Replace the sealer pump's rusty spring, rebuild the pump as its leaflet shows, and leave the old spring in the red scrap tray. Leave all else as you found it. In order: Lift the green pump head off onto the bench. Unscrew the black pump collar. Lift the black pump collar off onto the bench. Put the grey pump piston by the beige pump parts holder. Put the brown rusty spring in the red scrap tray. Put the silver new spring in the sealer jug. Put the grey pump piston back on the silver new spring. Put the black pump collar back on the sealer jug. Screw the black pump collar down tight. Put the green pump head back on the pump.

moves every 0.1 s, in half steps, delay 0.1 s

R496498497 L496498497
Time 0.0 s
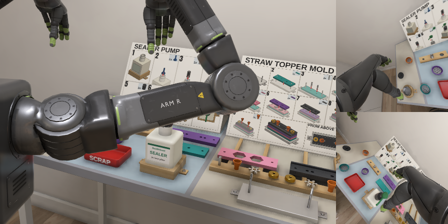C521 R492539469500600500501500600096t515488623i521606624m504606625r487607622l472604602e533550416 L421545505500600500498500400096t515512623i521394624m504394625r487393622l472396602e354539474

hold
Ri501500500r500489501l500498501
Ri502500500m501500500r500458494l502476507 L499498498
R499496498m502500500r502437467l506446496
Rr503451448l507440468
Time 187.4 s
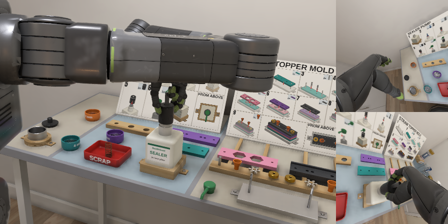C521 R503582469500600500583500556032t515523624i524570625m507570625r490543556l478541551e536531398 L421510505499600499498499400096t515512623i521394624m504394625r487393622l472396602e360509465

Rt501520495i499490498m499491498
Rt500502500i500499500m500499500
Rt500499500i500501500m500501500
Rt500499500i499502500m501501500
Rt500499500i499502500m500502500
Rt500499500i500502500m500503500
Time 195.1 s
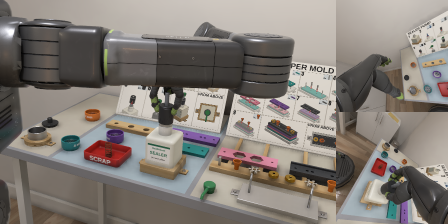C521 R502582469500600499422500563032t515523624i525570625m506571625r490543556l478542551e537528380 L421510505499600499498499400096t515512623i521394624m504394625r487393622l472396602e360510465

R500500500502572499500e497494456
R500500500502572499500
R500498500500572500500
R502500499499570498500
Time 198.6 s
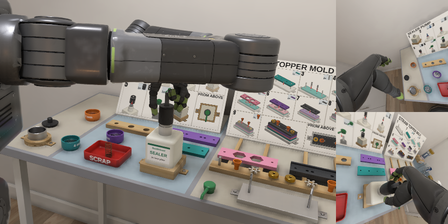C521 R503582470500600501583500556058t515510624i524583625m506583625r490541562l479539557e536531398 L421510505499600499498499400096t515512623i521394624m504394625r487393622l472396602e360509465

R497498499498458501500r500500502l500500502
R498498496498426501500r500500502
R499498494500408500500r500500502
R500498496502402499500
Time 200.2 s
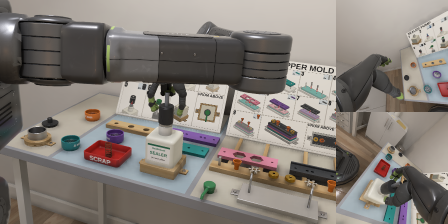C521 R503582469500600501403500524058t515510624i524583625m506583625r490541566l479539559e537529391 L421510505499600499498499400096t515512623i521394624m504394625r487393622l472396602e360509465

R497498499499404498500
R497498499499402498500
R497500499499402498500
R497500499499402498500
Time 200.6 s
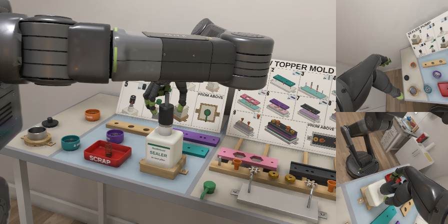C521 R503582469499600501409500459058t515510624i524583625m506583625r490541566l479539559e534532408 L421510506499600499498499400096t515512623i521394624m504394625r487393622l472396602e360509465

R498498496499404498500e475504569
R498498496501404497500
R501498497501420497500t500502500i500499500m500499500e481490546
R502498499499454498500t501509500i500496500m500496500r500500499l500500499
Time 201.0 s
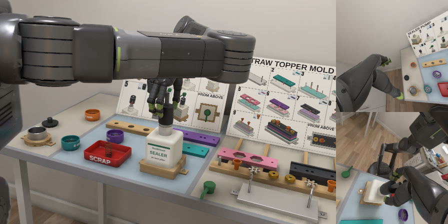C521 R503582469499600501450500413058t515510624i524583625m506583625r490541566l479539559e529533419 L421510506499600499498499400096t515512623i521394624m504394625r487393622l472396602e360509465

Rt500503500i500499500m500499500r500500501l501500500
Rt500499500i500499500m501499500
R499498498l500500501
Rt500498500
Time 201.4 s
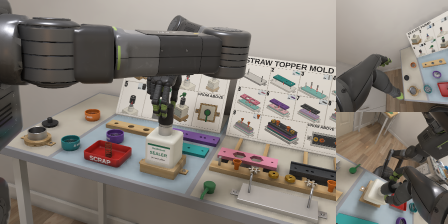C521 R503582469499600500457500410053t515512624i524581625m507581625r490541566l479539560e529532421 L421510505499600499498499400096t515512623i521394624m504394625r487393622l472396602e360509465

hold
Rt500502500i500498500m500498500
Rt500505500i500495500m500495500
Ri500495500m500495500
Rt500505500i500495500m500495500
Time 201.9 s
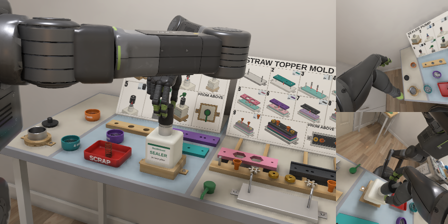C521 R503582469499600500456500410047t515515624i524578625m507578625r490541566l479539560e529532421 L421510505499600499498499400096t515512623i521394624m504394625r487393622l472396602e360509465

Rt500504500i500495500m500495500
Rt500504500i500495500m500495500
Rt500504500i500495500m499500500
Rt500504500i500501500
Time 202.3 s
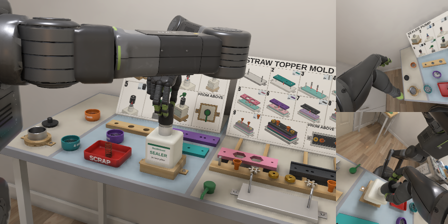C521 R503582469499600500456500410037t515520624i524572625m507573626r490541566l479539560e529532421 L421510505499600499498499400096t515512623i521394624m504394625r487393622l472396602e360509465

Rt499500500i500499500m500499500
Rt501511498i499493499m500492498r500500498l500500499
Rt502524493i498485497m500486496r500500497l500500497
Rt503531489i498483495m499483494r500500497l501500497
Rt502529490r500500497
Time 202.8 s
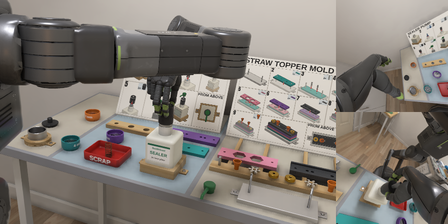C521 R503582469499600500456500410033t515524624i524570625m506572625r490541564l479539557e529532421 L421510505499600499498499400096t515512623i521394624m504394625r487393622l472396602e360509465

Rt502522494i499488497m500488496r500500497l501501498
R497496499502512499500r500500497l501500498
R497498499502538499500r500500497l500500498
R496498497500560500500t501524493m500487496r500500497l500500498
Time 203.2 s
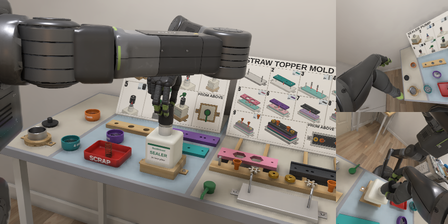C521 R503582469500600500448500415033t516523624i524570625m506572625r490541560l479540555e530532419 L421510505499600499498499400096t515512623i521394624m504394625r487393622l472396602e360509465

R497498499500570500500t502528491i498486496m499485495l500500498
R497498499500572500500t502527491r500501497l500501498
R497498499500572500500t501522493i498488497m500488496l500501498
R497498499500572500500t501526491i497487496m500486495
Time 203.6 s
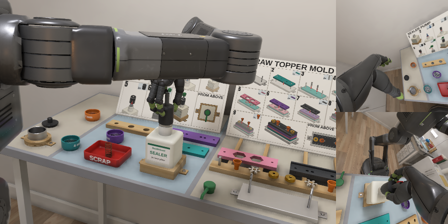C521 R503582469500600500414500449032t516524624i525570625m506572625r490541557l479541552e533532410 L421510505499600499498499400096t515512623i521394624m504394625r487393622l472396602e360509465

R497496499502570499500t502529490i497485496m500484494r499501499l500501499
R497496499502570499500t502532488i497483495m499483494
R497498499503570501500r500502499
R497498499503570501500
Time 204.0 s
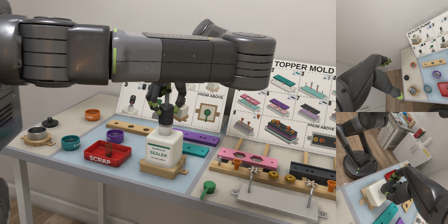C521 R503582469500600500400500495032t516524624i524570625m506572625r490542556l478542551e536531398 L421510505499600499498499400096t515512623i521394624m504394625r487393622l472396602e360509465

R498498501502572499500
R496498502500572500500
R498498501500572500500
R498498501502570499500
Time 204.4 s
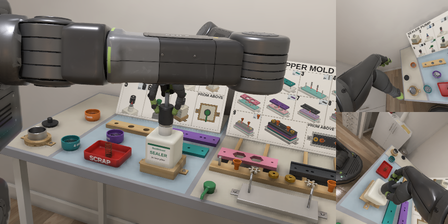C521 R502582469500600500410500544032t516524624i524570625m506572625r490543556l478542551e537528386 L421510505499600499498499400096t515512623i521394624m504394625r487393622l472396602e360509465

R499498503502570499500e501494445
R499498503502570499500
R499498503500572500500
R499498503500572500500
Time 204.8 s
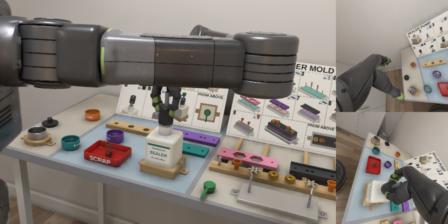C521 R502582469500600500441500581032t516524624i524570625m506572625r490543556l478542551e537527376 L421510505499600499498499400096t515512623i521394624m504394625r487393622l472396602e360510465

R501498502500570500500
R501498502501570497500
R501498502501570497500e500504496
R501498502501572497500
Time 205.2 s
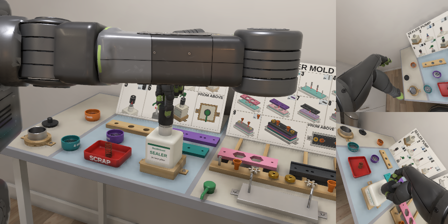C521 R502582469500600500485500599032t516524624i524570625m506572625r490543556l478542551e536525373 L421510505499600499498499400096t515512623i521394624m504394625r487393622l472396602e360510465

R501498502500572500500t500532489
R501498502500572500500
R501498502499572498500
R503498501499572498500
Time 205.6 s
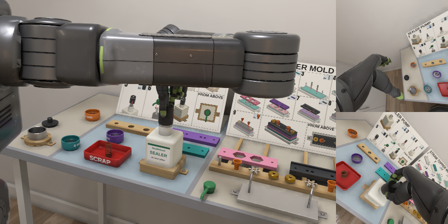C521 R502582470500600501533500595032t515524624i524570625m506572625r490543556l478542551e537527379 L421510505499600499498499400096t515512623i521394624m504394625r487393622l472396602e360510465

R503498501499572498500
R502498499499572498500
R504498498497572499500
R504498498497560499500e492508567
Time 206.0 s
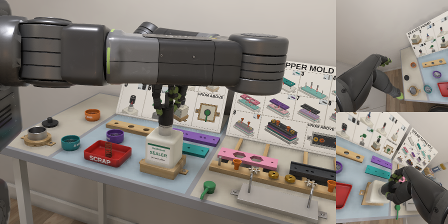C521 R502582470499600501573500568032t514523624i524569625m506571625r490543556l478542551e537531393 L421510505499600499498499400096t515512623i521394624m504394625r487393622l472396602e360510465

R503498496498534496500
hold
Rt503534488i498486496
hold
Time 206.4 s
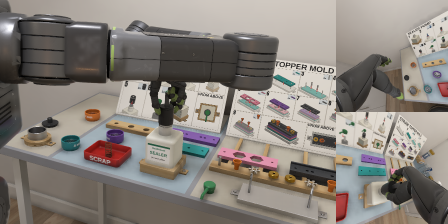C521 R502582470500600501583499556032t514523624i524569625m506571625r490543556l478542551e536531398 L421510506499600499498499400096t515512623i521394624m504394625r487393622l472396602e360509465

R499498498500500500500
hold
hold
hold
R497498499500500500500
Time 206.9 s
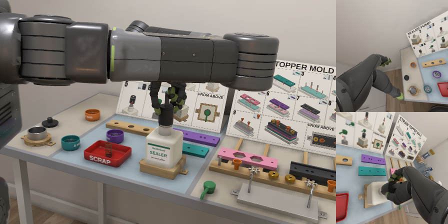C521 R502582470500600501583500556032t514523624i524569625m505571625r490543556l478542551e536531398 L421510505499600499498499400096t515512623i521394624m504394625r487393622l472396602e360509465

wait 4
Rt501518495i499493498m500492497
Rt500499500i500499500m500499500
Ri500501500m500501500
Rt500499500i500501500m500501500
Rt500499500i500502500m500502500
Rt500498500i500503500m500503500
Rt501491500i500509500m500508500r500498504l500498502
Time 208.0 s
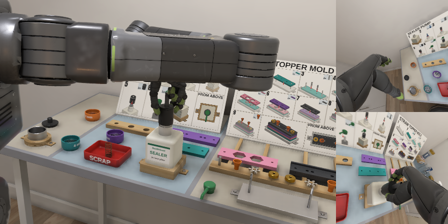C521 R502582470500600501583500556038t514520624i524571625m505574625r490543556l478542551e536531398 L421510505499600499498499400096t515512623i521394624m504394625r487393622l472396602e360509465

Rt501489500i500511500m501510500l501497503
Rt501492500m501506500r500498507l500498505
Rt501497500
Rl500500502
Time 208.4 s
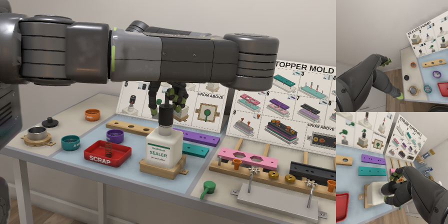C521 R502583470500600501583500556058t515510624i524582625m506583625r490541562l478539555e536531398 L421510505499600499498499400096t515512623i521394624m504394625r487393622l472396602e360509465

Rr500500502l501500502
R499496498497480499500r500500502
R500498496497444499500l500500502
R503498494499416498500r500500502l500500502
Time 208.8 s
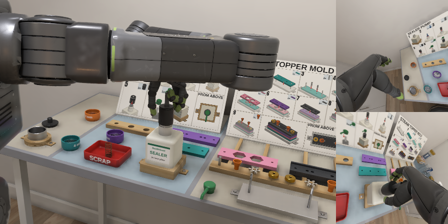C521 R502583470500600500577500563058t515510624i524583625m506583625r490541565l479539558e537530394 L421510506499600499498499400096t515512623i521394624m504394625r487393622l472396602e360509465

R501498493500404500500
R500496496500404500500
R499496498501406502500
R498496501501408502500
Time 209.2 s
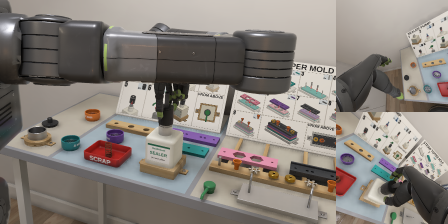C521 R502583469501600498524501597058t515510624i524583625m506583625r490541566l479539559e537525377 L421510505499600499498499400096t515512623i521394624m504394625r487393622l472396602e360509465

R498496501501414502500
R498496501503418501500e499502489
R500496500503418501500
R498496501501416502500
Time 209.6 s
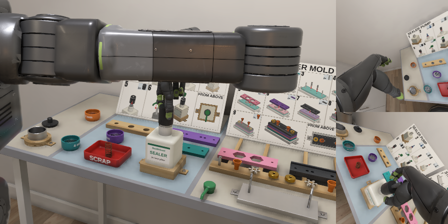C521 R502583469501600499467501594058t515510624i524583625m506583625r490541566l479539559e536525375 L421510505499600499498499400096t515512623i521394624m504394625r487393622l472396602e360509465

R498498501501412502500
R498498501501406502500
R497498499500404500500
R496496500500404500500
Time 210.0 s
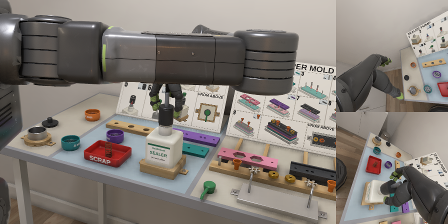C521 R503583470500600500418500558058t515510624i524583625m506583625r490541566l479539559e537528385 L421510505499600499498499400096t515512623i521394624m504394625r487393622l472396602e360509465

R496496500500404500500
R497496499500402500500
R497498499499402498500e485512587
R499498498499402498500
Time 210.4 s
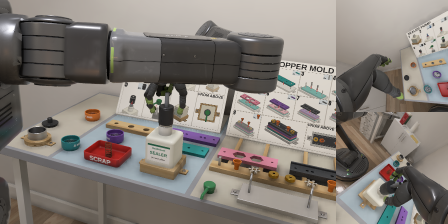C521 R502582470500600500400500495058t515510624i524583625m506583625r490541566l479539559e535531401 L421510505499600499498499400096t515512623i521394624m504394625r487393622l472396602e360509465

R499498498499404498500
R498500496499404498500
R499498498501402497500e475504568
R499498498501404497500t500502500i500498500m500499500
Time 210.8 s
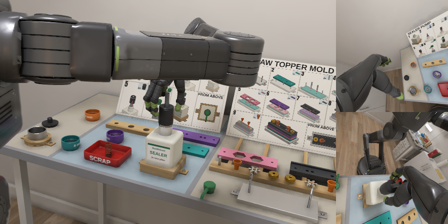C521 R502582469499600500425500434058t515510624i524583625m506583625r490541566l479539559e531533416 L421510506499600499498499400096t515512623i521394624m504394625r487393622l472396602e360509465

R499498498499430498500t500504500m500498500r500500499e483492541
R500498496499466498500t500501500i500499500m500499500
Rt500501500
hold
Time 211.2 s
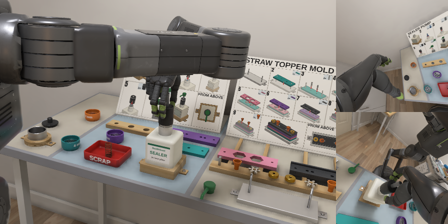C521 R503582469499600500457500410054t515512624i524581625m506582625r490541566l479539559e529532421 L421510506499600499498499400096t515512623i521394624m504394625r487393622l472396602e360509465

hold
hold
Rr500500501
Rt500504500i500496500m500496500
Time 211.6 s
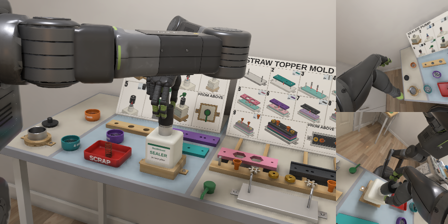C521 R503582469500600500456500410054t515512624i524581625m506582625r490541566l479539559e529532421 L421510505499600499498499400096t515512623i521394624m504394625r487393622l472396602e360509465

Rt500505500i500495500m500495500
Rt500505500i500495500m500495500
Rt500504500i500495500m500495500
Rt500504500i500495500m500495500
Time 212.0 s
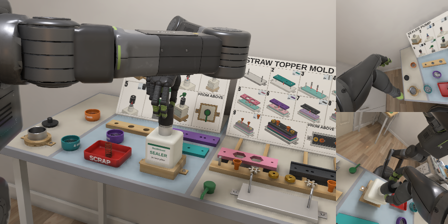C521 R503582469500600500456500410044t515517624i524576625m506576625r490541566l479539560e529532421 L421510505499600499498499400096t515512623i521394624m504394625r487393622l472396602e360509465

Rt500504500i500496500m500495500
Rt499504500i500496500m500495500
Rt499504500i500501500m500500499
Rt500508498i499496499m500496498r500500499
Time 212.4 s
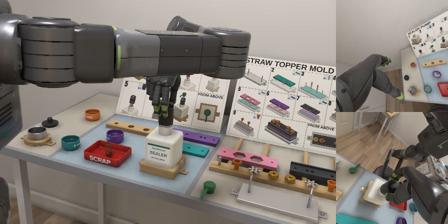C521 R503582469500600500456500410037t515521625i524573625m506573625r490541566l479539560e529532421 L421510505499600499498499400096t515512623i521394624m504394625r487393622l472396602e360509465

Rt502521495i499490498m500489497r500500497l500500498
Rt503532489i498483496m499483494l501500497
Rt504533489i498483496m499482494r500500497
Rt504534488i498482495m499482493r500500497l501501497
hold
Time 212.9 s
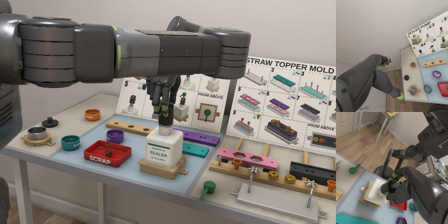C521 R503583469500600500456500410032t515523624i524571625m505571625r491541563l479539557e529532421 L421510505499600499498499400096t515512623i521394624m504394625r487393622l472396602e360509465

R499496498500516500500r499500497l500500498
R499496498500536500500r499500497l500500498
R499498498500552500500
R498498496500556500500r500501497l500501498
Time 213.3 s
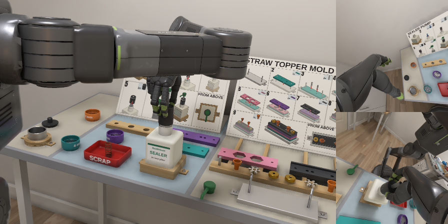C521 R503583469500600500443500418032t515523624i524570625m505571625r490540559l479540554e530532418 L421510505499600499498499400096t515512623i521394624m504394625r487393622l472396602e360509465

R499498498500556500500
R499498498500556500500
R497498499502556499500r500501499l500501499
R497498499502556499500
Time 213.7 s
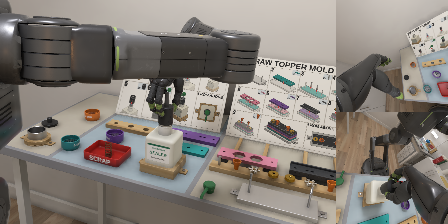C521 R503583469500600500416500446032t515523624i524570625m505571625r490541557l479541552e533532411 L421510505499600499498499400096t515512623i521394624m504394625r487393622l472396602e360509465

R497498499502556499500
R499498498500556500500m501483494r500501499
R498498496501554502500
R498498496501556502500
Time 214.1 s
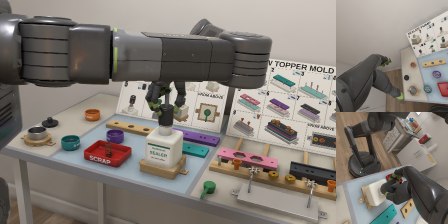C521 R503583469500600500402500481032t516523624i525570625m506571625r490542556l478541551e535531401 L421510505499600499498499400096t515512623i521394624m504394625r487393622l472396602e360509465

R498498496502554499500
R496498497500556500500
R496498497500556500500
R496498497500554500500
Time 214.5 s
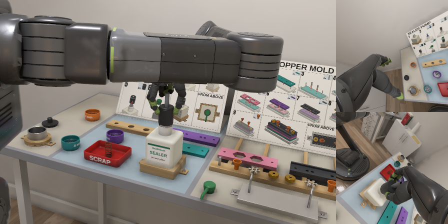C521 R503583469500600500402500520032t515523624i525570625m507571625r490543556l478541551e537529391 L421510505499600499498499400096t515512623i521394624m504394625r487393622l472396602e360509465

R496498497502554499500
R496498497502556499500
R496498497500556500500
R497498499500554500500
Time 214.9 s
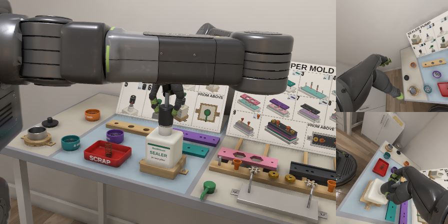C521 R502583469501600500417501555032t515523624i525570625m507571625r490543556l478541551e537527382 L421510505499600499498499400096t515512623i521394624m504394625r487393622l472396602e360509465

R497498499500556500500
R496498497502556499500e497496465
R496498497500556500500
R497498499500556500500
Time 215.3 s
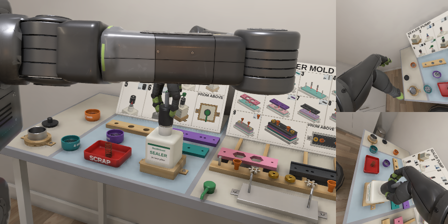C521 R502583469501600500443500582032t515523624i525570625m507571625r490543556l478541551e536526376 L421510505499600499498499400096t515512623i521394624m504394625r487393622l472396602e360510465

R497498499500556500500
R497498499500556500500
R497498499500556500500
R497498499500556500500
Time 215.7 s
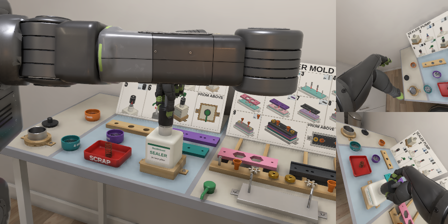C521 R502583469500600500478500598032t515523624i525570625m507571625r490543556l478541551e536525373 L421510505499600499498499400096t515512623i521394624m504394625r487393622l472396602e360509465

R497498499500556500500
R497498499500556500500
R497498499500556500500t506534488
R497498499500558500500
